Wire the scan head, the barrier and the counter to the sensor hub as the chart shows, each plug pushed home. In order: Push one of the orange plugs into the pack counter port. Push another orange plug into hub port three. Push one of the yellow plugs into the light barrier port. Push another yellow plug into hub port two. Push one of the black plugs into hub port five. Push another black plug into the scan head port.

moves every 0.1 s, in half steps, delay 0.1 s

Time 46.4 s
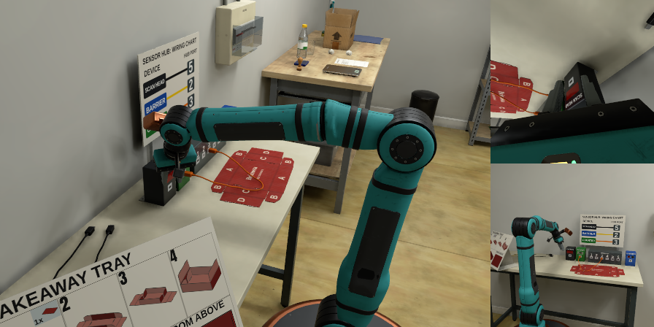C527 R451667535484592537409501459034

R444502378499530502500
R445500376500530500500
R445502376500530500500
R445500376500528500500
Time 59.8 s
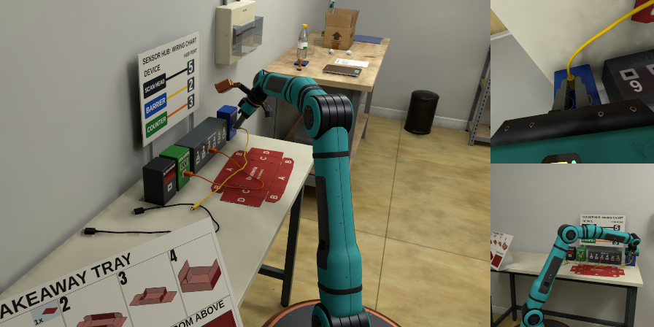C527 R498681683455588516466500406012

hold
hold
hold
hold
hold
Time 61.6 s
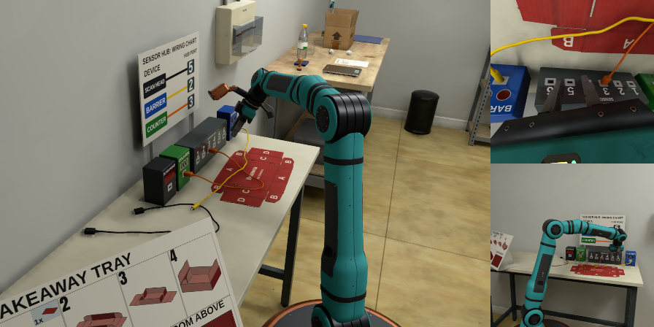C527 R493673640453588496510501401035

R470502367498466499500
R470502367497466500500
R470502367497468500500
R470502367497468500500
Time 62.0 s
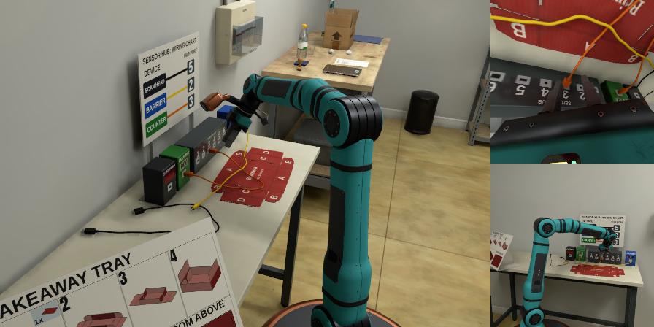C527 R488674620455589488528501404035

R470502367500468500500
R471502368500468500500
R471502368500466500500
R471502368498466499500
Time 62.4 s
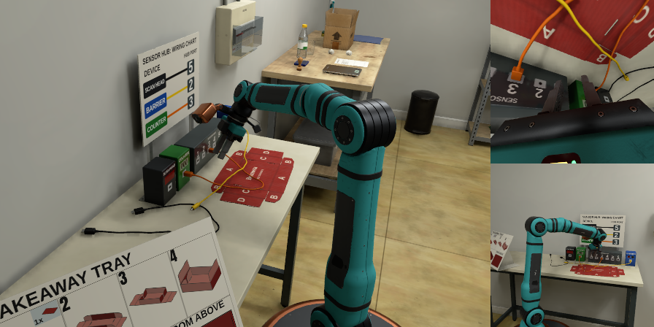C527 R482674597459589479546501411035

R468502369498468499500
R468502369498468499500
R471504368498468499500
R473508372498464499500
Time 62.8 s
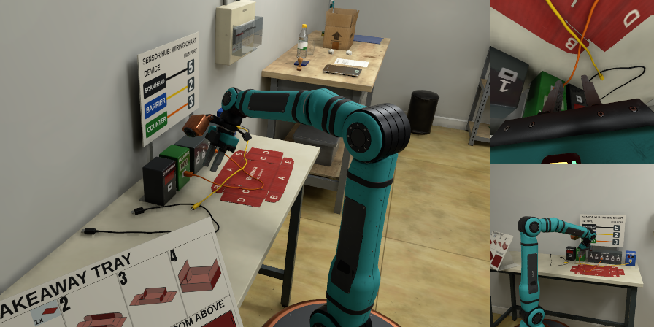C527 R476675571465589471565500424035

R476518379497464500500
R477530400499464502500
R484540425499466502500
R491538456500472500500
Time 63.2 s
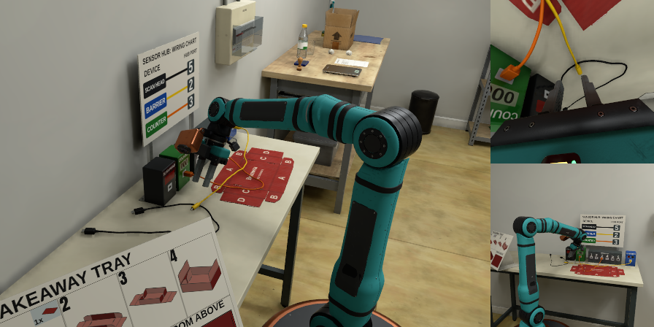C527 R471678552472589465578500438035

R497530478498482499500
R500516493498490499500
R501506498
hold
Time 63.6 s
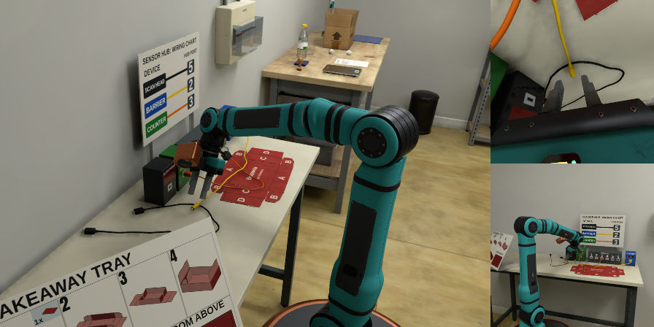C527 R470684546477589461586500449035

hold
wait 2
R503498502
hold
hold
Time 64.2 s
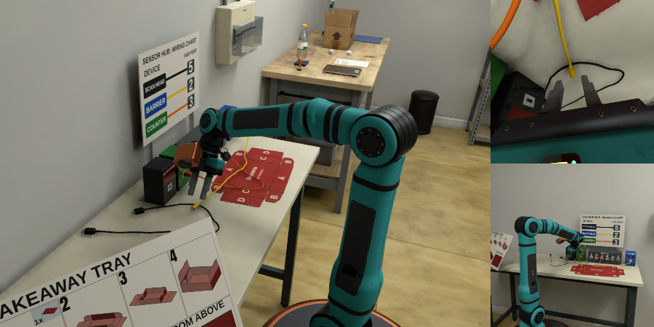C527 R470685547478589461586499449035

R504498501
hold
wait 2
R502504497502504501495
R502512494502506501490
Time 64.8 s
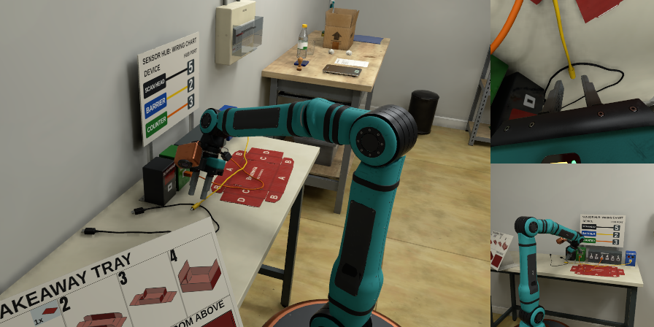C527 R470685547478589461586499449032

R501524488503510500500
R501534488501510498500
R500534490
R500528493
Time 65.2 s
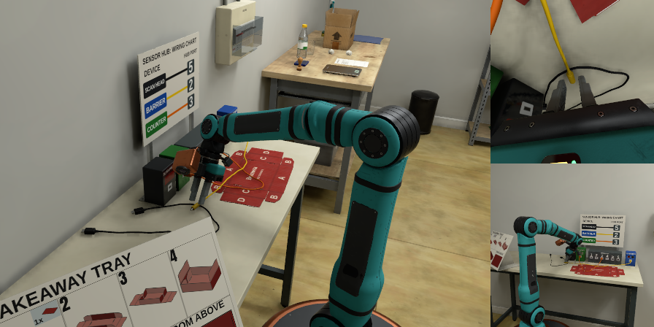C527 R470690545476590463583500445025

R501516496
hold
hold
R503498500500500500476
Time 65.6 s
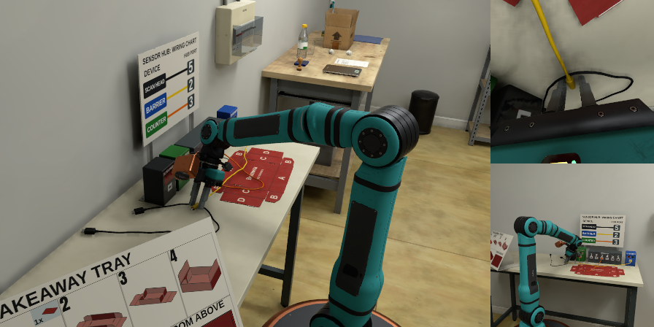C527 R470693544476590463583500444025

hold
hold
hold
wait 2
R501488498502504501500
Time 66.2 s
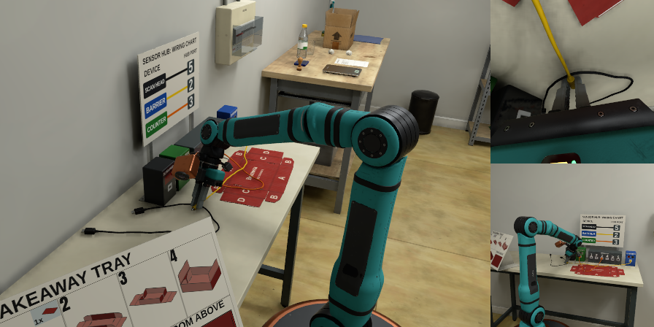C527 R470693544476590463583500444012

R503474500502510501500
R505450504500518500500
R510430510500528500500
R521424526499536502500
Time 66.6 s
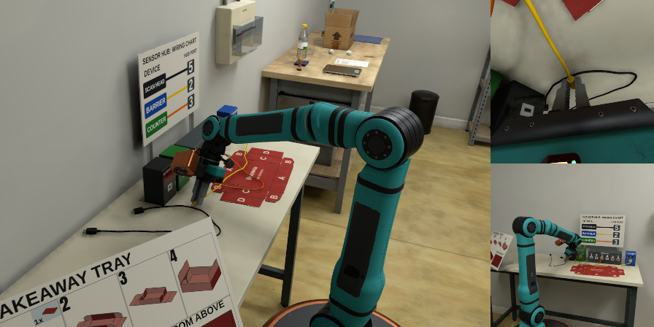C527 R470688545473590465579500438012

R536428542500542503500
R550444563500546503500
R560458577500546500500
R564474588500548500500
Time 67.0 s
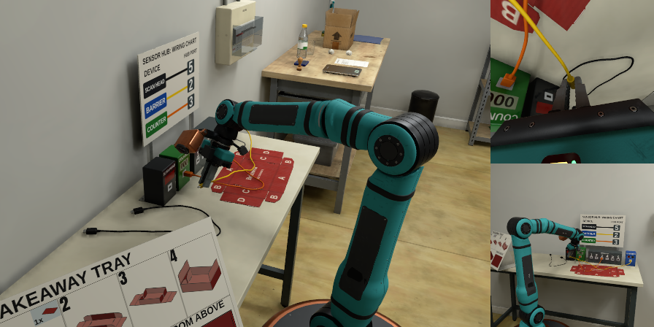C527 R476676553464589473560500420012

R564482595500548500500
R556488599503548500500
R545492604503546500500
R530498607503546500500
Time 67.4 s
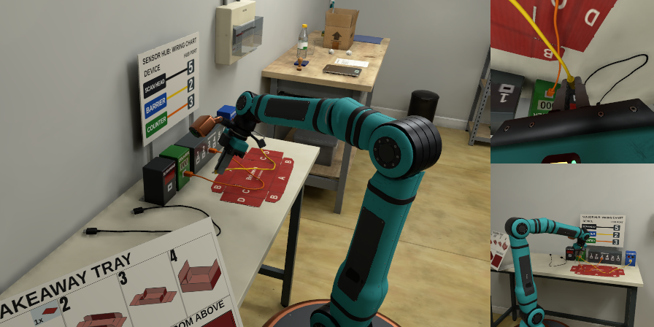C527 R486673569458589484535500406012

R516502612502548501500
R502508614502548501500
R490514613502548501500
R481518608503546500500
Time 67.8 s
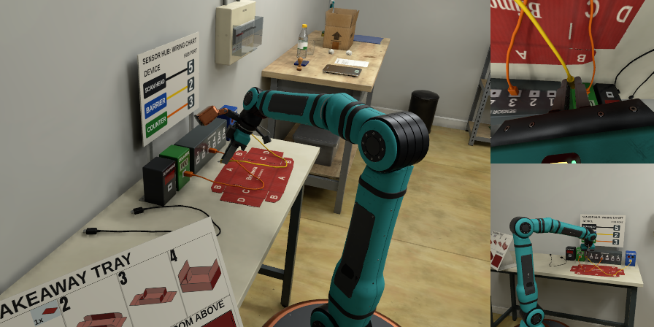C527 R489673589455589497506499400012

R473522600503546500500
R465528584503544500500
R459534564502542501500
R463532540502532501500
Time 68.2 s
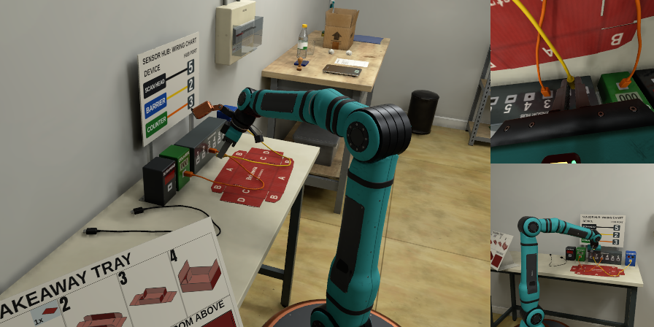C527 R484678606456589509479500402012

R472524521502522501500
R484512508
hold
hold
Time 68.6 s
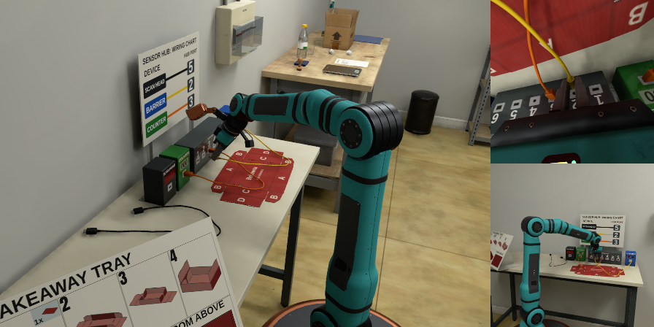C527 R479682610457589515466500406012

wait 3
R498498503
R494498508
R492498511
R490498510
